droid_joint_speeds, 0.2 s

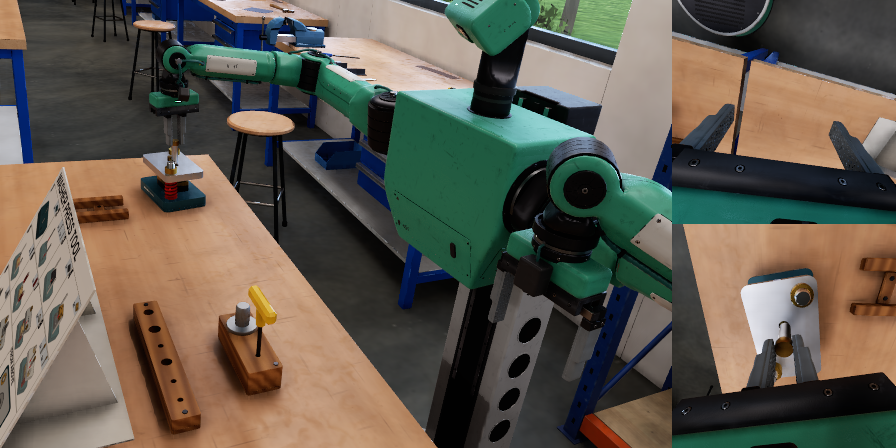R joints 81 97 -76 93 -89 97 -101, 408 -695 1046, -2 -1 -100, 99 12 -2, 20. L joints 123 90 -90 132 -66 114 -133, 333 417 1172, 0 0 -100, 0 100 0, 110. Torso joints 651. Base. Camera 893 802 1592, -50 -75 -43, -85 51 11

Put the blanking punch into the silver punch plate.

[-0.01, 0.00, -0.01, 0.00, 0.00, -0.02, -0.01, 1.00, 0.00, 0.00, 0.00, 0.00, 0.00, 0.00, 0.00, 0.00, 0.000, 0.000, 0.000, 0.00]
